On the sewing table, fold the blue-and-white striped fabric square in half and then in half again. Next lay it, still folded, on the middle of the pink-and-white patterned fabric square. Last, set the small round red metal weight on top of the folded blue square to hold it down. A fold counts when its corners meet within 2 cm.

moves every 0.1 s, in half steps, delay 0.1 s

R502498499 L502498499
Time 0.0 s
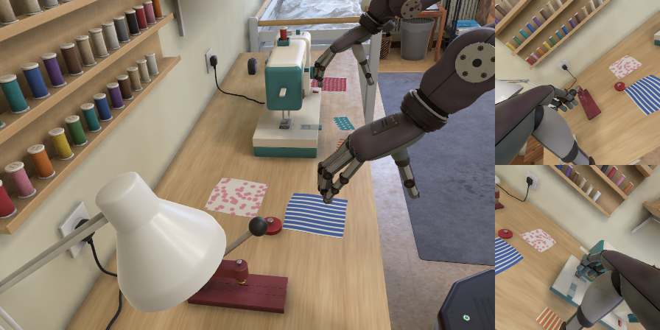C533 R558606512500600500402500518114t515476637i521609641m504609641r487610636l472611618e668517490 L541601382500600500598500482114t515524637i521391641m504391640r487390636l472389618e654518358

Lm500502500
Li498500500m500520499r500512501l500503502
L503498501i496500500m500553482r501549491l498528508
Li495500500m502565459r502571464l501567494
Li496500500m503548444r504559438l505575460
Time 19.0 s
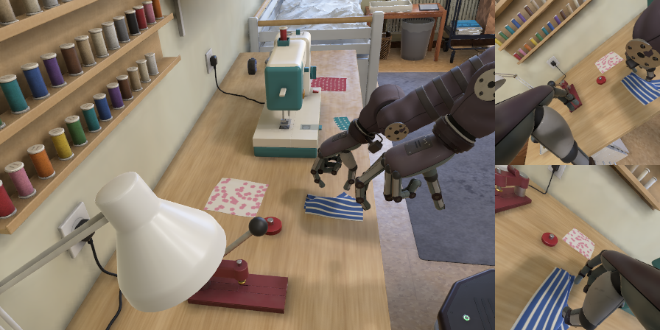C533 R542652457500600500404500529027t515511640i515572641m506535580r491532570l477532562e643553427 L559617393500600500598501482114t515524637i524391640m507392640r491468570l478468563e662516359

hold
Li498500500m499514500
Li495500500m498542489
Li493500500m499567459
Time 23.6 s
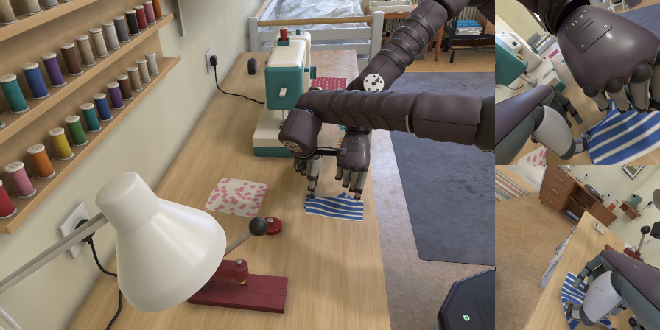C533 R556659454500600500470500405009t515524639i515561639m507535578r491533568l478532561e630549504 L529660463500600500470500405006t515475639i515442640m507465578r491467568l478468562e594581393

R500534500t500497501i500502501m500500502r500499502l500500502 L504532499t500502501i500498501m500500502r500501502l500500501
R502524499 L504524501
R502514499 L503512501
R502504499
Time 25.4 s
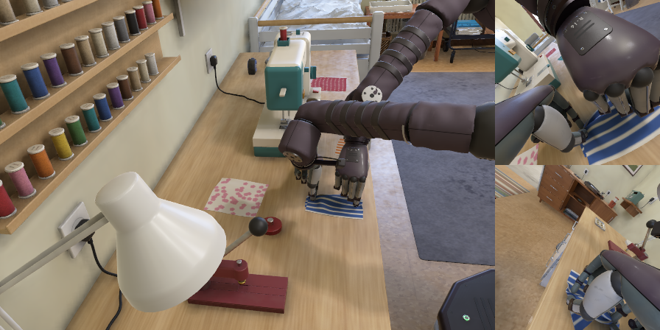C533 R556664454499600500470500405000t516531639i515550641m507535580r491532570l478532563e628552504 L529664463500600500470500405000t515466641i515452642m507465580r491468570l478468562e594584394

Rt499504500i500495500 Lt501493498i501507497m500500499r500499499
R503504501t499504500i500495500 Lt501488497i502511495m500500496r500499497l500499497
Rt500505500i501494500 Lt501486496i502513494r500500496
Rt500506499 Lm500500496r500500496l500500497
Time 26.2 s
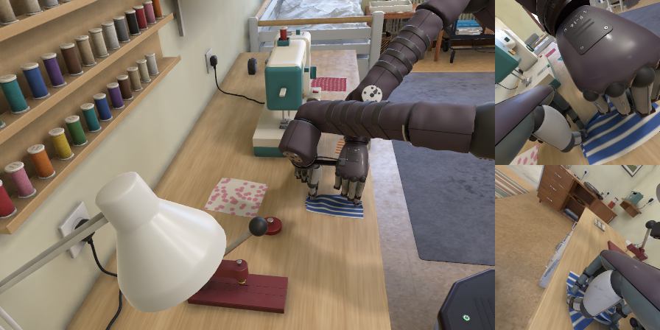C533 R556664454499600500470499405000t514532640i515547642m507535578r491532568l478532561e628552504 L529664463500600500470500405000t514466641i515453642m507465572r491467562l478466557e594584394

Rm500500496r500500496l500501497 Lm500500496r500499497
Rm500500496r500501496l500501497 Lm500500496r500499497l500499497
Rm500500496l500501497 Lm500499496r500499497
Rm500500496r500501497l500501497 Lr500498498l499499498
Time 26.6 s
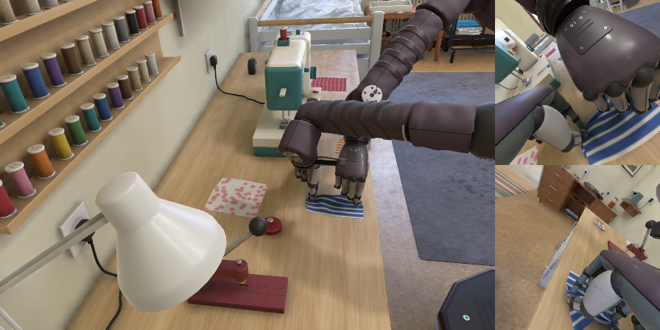C533 R556664454499600500470499405000t515533640i516547642m507536573r491533563l478533557e628552504 L529664463500600500470500405000t514466641i515453642m507464568r491465559l478465553e594584394

Rm500500496r500501497l500501497 Lm500498498
R505504503m500500496r500501497l500501497 L501504497
R505494503m500501496r500501497l500501497 L501494497
R503484503r500501498 L501482497
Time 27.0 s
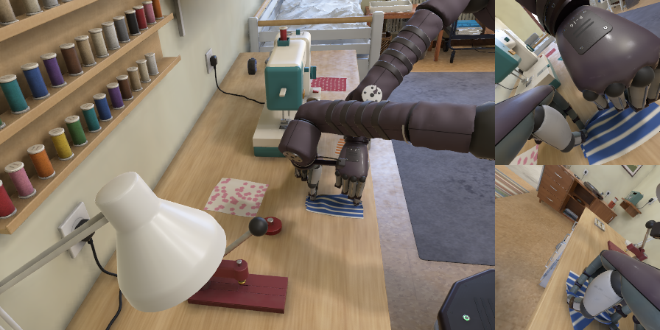C533 R556664454499600500470500405000t515533640i516547642m507536568r491534559l477534553e628551504 L529664463500600500470500405000t514466641i515453642m507462566r491464558l477465552e594584394

R502470499m500501498r500502498l500501499 L501470496
R501462496 L503460495
R502462493m500501499 L502460493
R500466494 L502466493
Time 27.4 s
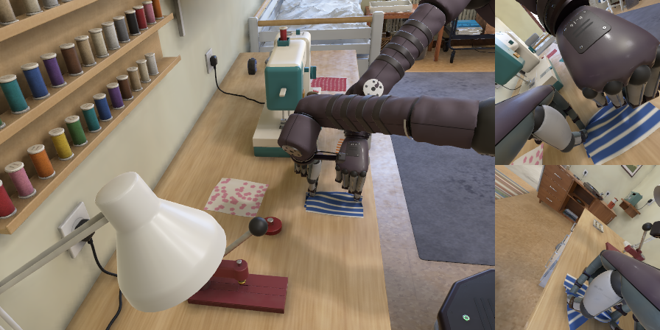C533 R556659454500600500470500405000t515533640i516547642m507537566r491536558l477535552e630548504 L529658462500600500470500405000t514466641i515453642m507462566r491464558l477465552e595580393

R500476494 L501476496
R501486496
hold
hold
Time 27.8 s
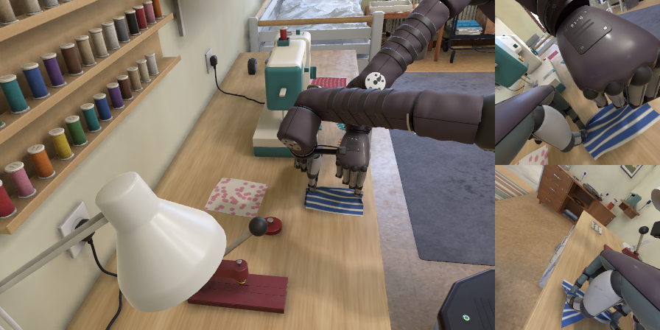C533 R556656453500600500470500405000t515533640i516547642m507538566r491536558l477535552e631547503 L529655462500600500470500405000t514466641i515453642m507462566r491464558l477465552e595579392

hold
R501484497 L501482497
R501468496 L501466496
R500450494 L500448494
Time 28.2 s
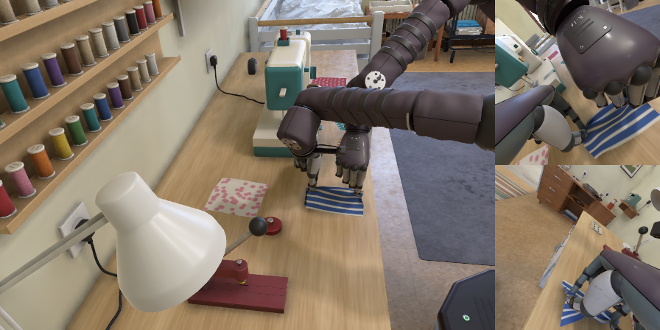C533 R556653453500600500470500405000t515533640i516547642m507538566r491536558l477535552e632546503 L529653461500600500470500405000t514466641i515453642m507462566r491464558l477465552e595578392

R501442496e517474486 L502442493
R501444496e515476487 L500444494
R501450497 L503452495
R501468497 L501468497
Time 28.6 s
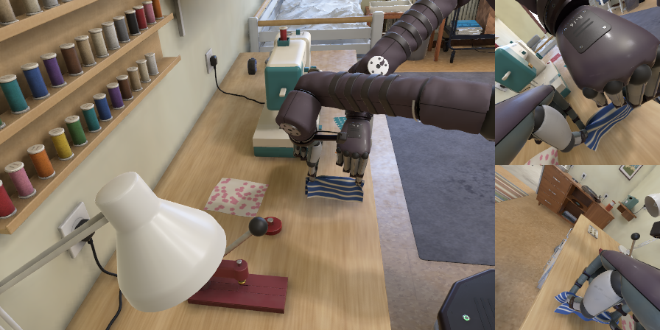C533 R556644452499600500470500405000t515533640i516547642m507538566r491536558l477535552e635541501 L529644460500600500470500405000t514466641i515453642m507462566r491464558l477465552e596574392

hold
hold
hold
hold
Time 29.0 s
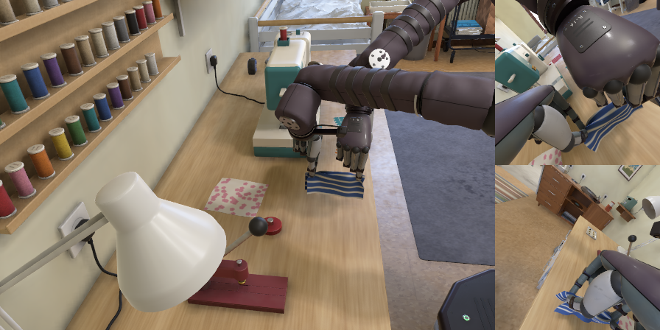C533 R555642452500600500470500405000t515533640i516547642m507538566r491536558l477535552e636540501 L528642460500600500470500405000t514466641i515453642m507462566r491464558l477465552e596573392

hold
hold
R501500497
hold
hold
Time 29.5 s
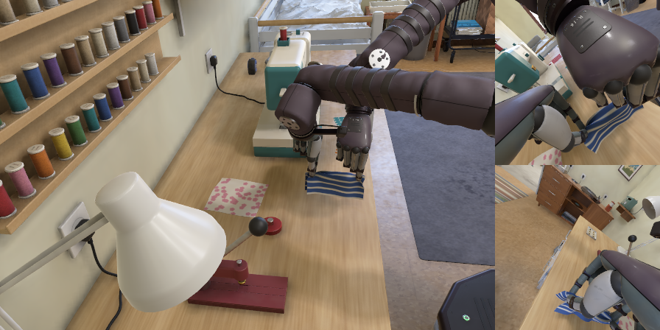C533 R555642452500600500470500405000t515533640i516547642m507538566r491536558l477535552e635541501 L529642460500600500470500405000t514466641i515453642m507462566r491464558l477465552e596573392

hold
R502500499487500504500 L504500499487500504500
R504504499473500509500 L503502497473500509500
R502508499462500512500 L502506499462502512500
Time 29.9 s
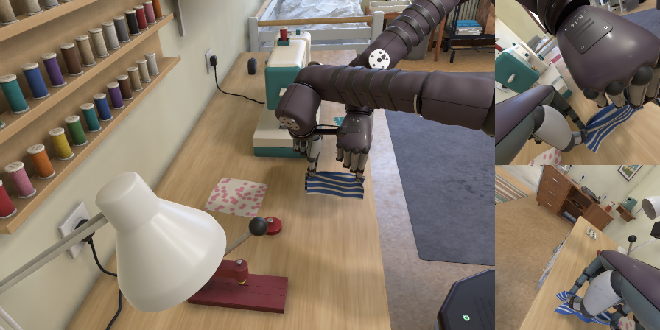C533 R555643451498600496470496405000t515533640i516547642m507538566r491536558l477535552e635542505 L529643460499600496470496405000t514466641i515453642m507462566r491464558l477465552e597572394

R501510496454500515500 L501508496455500517500
R498512494450500516500 L500512494453500517500
R501516496450500516500 L500514494451500518500
R501516497452500515500 L501516496452500515500
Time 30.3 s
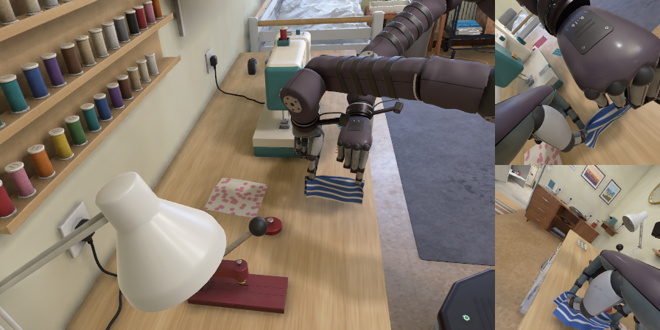C533 R555645449490595470471469409000t515533640i516547642m507538566r491536558l477535552e635553521 L528644458490595470471469410000t514466641i515453642m507462566r491464558l477465552e600570404

R500514500456500514500 L502514499456500514500
R500508500468500510500 L502508499470500510500
hold
hold
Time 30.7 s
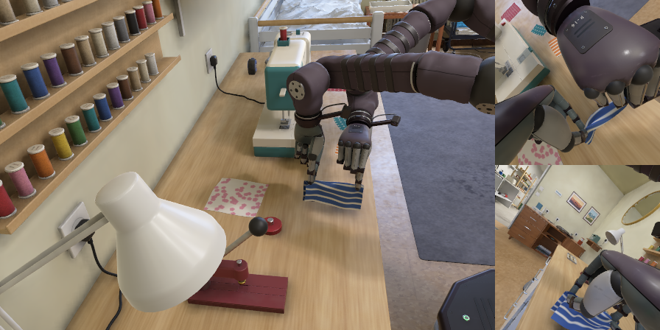C533 R554646448484585449475447419000t515533640i516547642m507538566r491536558l477535552e636566532 L527646457484585449474447419000t514466640i515453642m507462566r491464558l477465552e602572414

hold
hold
hold
hold
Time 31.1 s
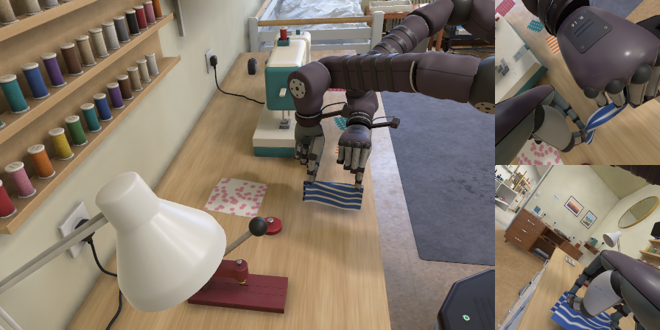C533 R554646448483584448475445420000t515533640i516547642m507538566r491536558l477535552e636567533 L527646456484584448474446420000t514466640i515453642m507462566r491464558l477465552e602572414

hold
hold
hold
R504510507 L504508507
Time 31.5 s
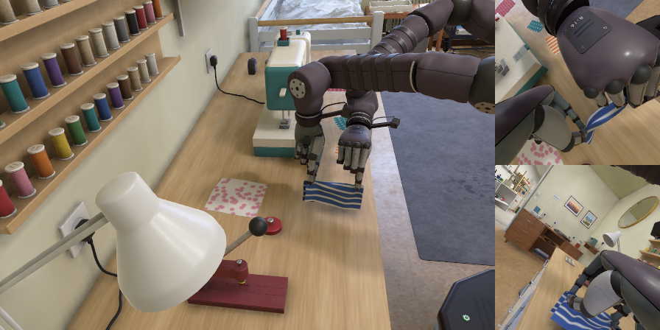C533 R554646448483584448475445420000t515533640i516547642m507538566r491536558l477535552e636567533 L527646457484584448474446420000t514466640i515453642m507462566r491464558l477465552e602572414

R509520516 L507520517
R512526530 L512526530
R514524537 L516524537
R517520545 L518520544
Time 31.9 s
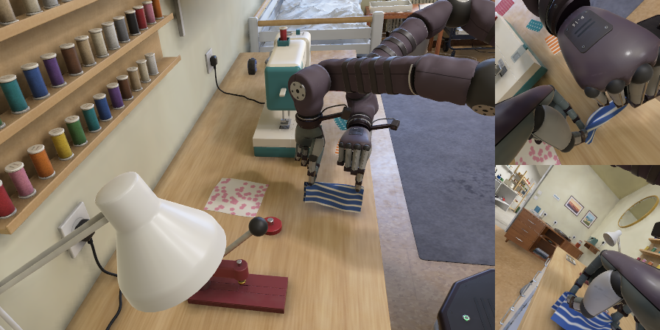C533 R555649450483584448475446420000t515533640i516547642m507538566r491536558l477535552e636568534 L528649459484584448474446420000t514466640i515453642m507462566r491464558l477465552e602574416

R520518548 L520518548
R518516551 L521518552
R519516553 L520516550
R518520551 L518520549
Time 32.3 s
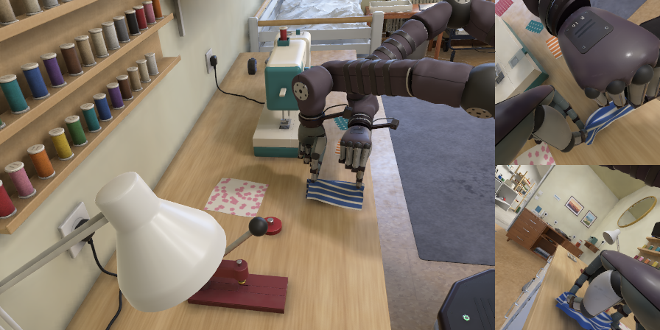C533 R558653460483584448475445420000t515533640i516547642m507538566r491536558l477535552e640570540 L531653469484584448474446420000t514466640i515453642m507462566r491464558l477465552e604581425

R517524547 L517522545
R515528541 L516526543
R514528537 L517528539
R512524530 L520532529498502501500
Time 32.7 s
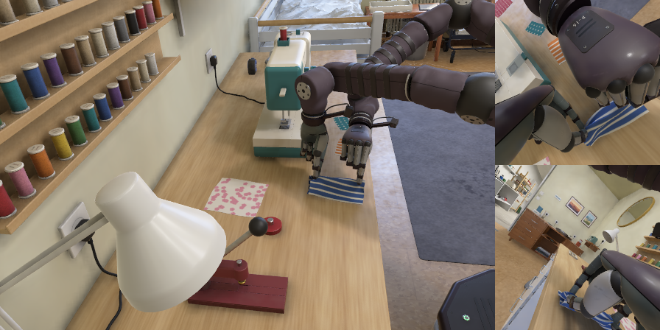C533 R561658469483584448475445420000t515533640i516547642m507538566r491536558l477535552e643573543 L534657478484584448474446420000t514466640i515453642m507462566r491464558l477465552e609592435

R509518522 L518526517
R507514515 L511514513
R506512513 L506504511501500502500
R506508511 L504502507i502512494
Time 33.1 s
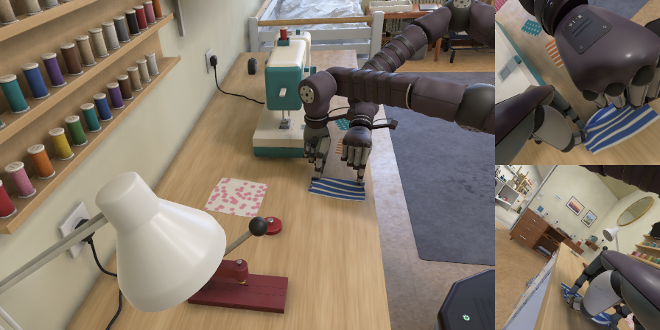C533 R562661473483584448475445420000t515533640i516547642m507538566r491536558l477535552e644575545 L536662482483584448474445420000t514466640i515453642m507462566r491464558l477465552e611596438

R504504507t501508498i501493496m500500502r500499503l500499502 L505502503500498500500t501492497i501507496m500501502r500501503l501501502
Rt501499499i500504498m500499504r500498506l500497506 Lt501502499i501496498m499502508r500502506l501502505
Rt500492499i499512499m499498512r500495509l500497508 Lt501509499i500489499m499501509r500505509l501503509
Rt500490499i499512499m500498507r500497509 Lt500511500i500489500m500501506r500503509l500503507
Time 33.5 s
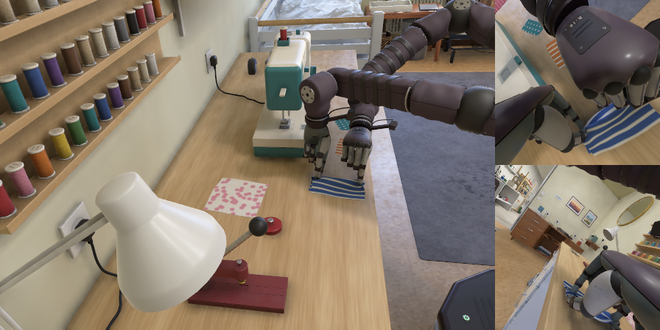C533 R563662474483584448475445420000t515533640i516549641m507537569r491534562l478533556e644576545 L536662483483584448475445420000t515466639i515451640m507464571r491465562l478466556e611597438

Rt500492500r500499507l500499505 Li500491500m500500503l500501505e495508491
Ri500503500m500500503 Lt500503500i500497500m500500503r500500503e493514492
Rt500497501
R502496499502500499500t500497501 L502496499502500499500m500500503
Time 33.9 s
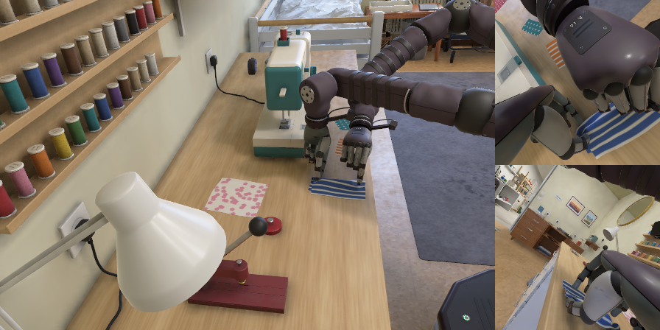C533 R563662474483584448475445420007t515526639i515560641m507535577r491532570l478531563e644576545 L536662483483584448475445420009t515476640i515440640m507464576r491468570l478468562e610598437

R503484503511502496500m500500502 L501482504511500496500
R506466504523500493500t500496501 L502464508525500492500e444488417
R509444503540500487500t500498500 L500442506542500487500m500501502e422502374
R511430501551500484500t500495500i500505500 L496424495552500485500e421508353
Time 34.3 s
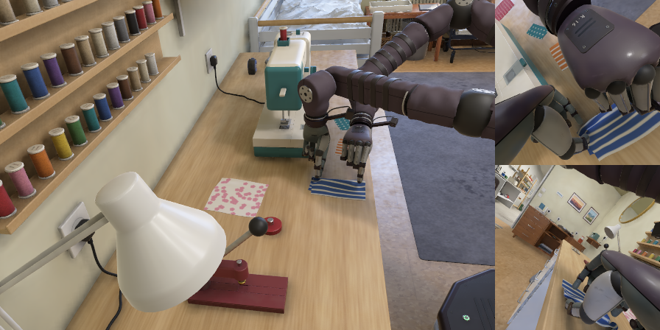C533 R563659476486588455473453416010t515523640i515560641m507535579r491532571l478531563e644565541 L536660485486588455473453416009t515476639i515440641m507464579r491468570l478468562e603596426

R508430499542500487500t500489500i500512500e504384421 L493414458543500488500e440504360
R504442501523502493500e507428449 L495420420523496495500e454494357
R500464500508506498500 L506430401510480499500e463490344
R497482499503512497500 L519440402507462502500e475492336
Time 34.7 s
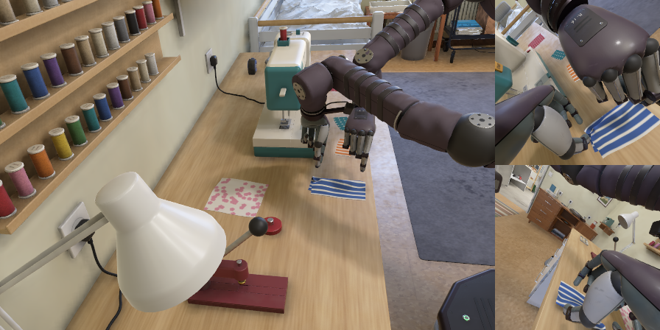C533 R565649477492597475470474408026t515513640i515571641m507535580r491532571l478531563e646549530 L535647478491596475472474408008t515476639i515440641m507465580r491468570l478468562e593596400

R493490498503524497500 L528446405509448503500e489494334
R491492497503534495500 L533448407509442503500e502490344
R486492494504546492500 L533450407509440503500e514484355
R482488495504554492500 L534448409509440503500e522476367
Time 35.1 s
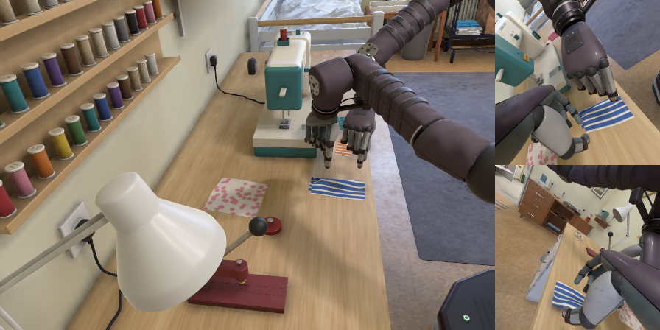C533 R563647477491597478456476414027t515512640i515572641m507535580r491532571l478531563e648545528 L540637462496598478502478402008t515476639i515440641m507465580r491468570l478468562e593594371

R480492496506560492500 L534452409510440505500e531476374
R480494496505562490500 L534456409510442505500e538476383
R480496496505562490500 L534460409509442503500e543478392
R480496496505562490500 L534460409509440503500e547478399
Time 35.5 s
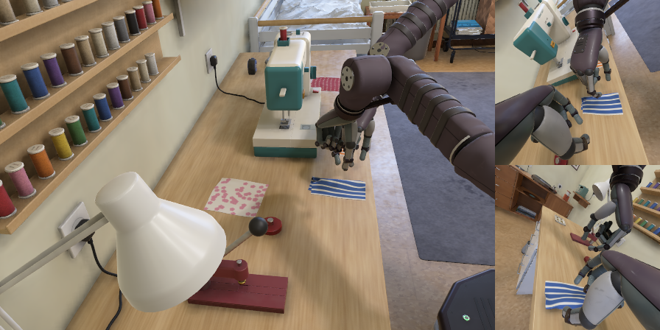C533 R559647476490598484427482434027t515512640i515572641m507535580r491532571l478531563e649537518 L545629446499599483537485408008t515476639i515440641m507465580r491468570l478468562e599590349

R480500496508560491500 L533464412508442504500e549480409
R480504496508558491500 L531468414508444504500
R480506496508558491500 L530472417508446504500
R480508498506558492500 L533476418508446504500
